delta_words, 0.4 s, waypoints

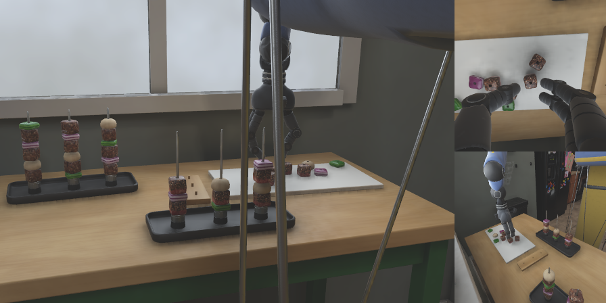R 120 328 1232, 0 100 0, -99 0 -14, 37, tips 0 -31 176, 15 28 178, -15 29 178. Camera 414, 0 26 97, 100 -2 0

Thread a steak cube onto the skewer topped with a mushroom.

R down 5 near 1 tipaway 0 close 1t500500500i500500500m500500500
